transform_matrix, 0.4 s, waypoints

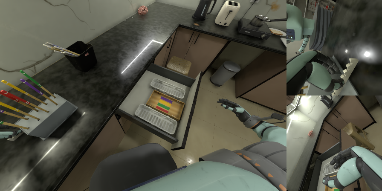R 262 -494 273, 66 75 0, 68 -59 -43, 30, tips 13 18 104, 18 61 105, 3 61 106. L 402 453 232, 30 -29 -91, 70 71 0, 21, tips 13 -24 104, 18 -56 105, 4 -58 105. Base. Camera 159 -22 683, 51 -19 -84, -28 -96 5
right matrix: 0.324 0.679 0.658 0.262 -0.283 -0.595 0.753 -0.494 0.903 -0.430 -0.001 0.273; gripper: 0.030; thumb: 0.013 0.018 0.104; index: 0.018 0.061 0.105; middle: 0.003 0.061 0.106
left matrix: -0.645 0.702 0.302 0.402 0.638 0.712 -0.293 0.453 -0.421 0.004 -0.907 0.232; gripper: 0.021; thumb: 0.013 -0.024 0.104; index: 0.018 -0.056 0.105; middle: 0.004 -0.058 0.105
base: 0.000 0.000 0.000

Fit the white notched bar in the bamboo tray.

right gripper: 0.031; index: 0.018 0.062 0.105
left matrix: -0.648 0.699 0.302 0.402 0.635 0.715 -0.294 0.451 -0.421 0.002 -0.907 0.220; gripper: 0.024; thumb: 0.013 -0.021 0.104; index: 0.018 -0.058 0.105
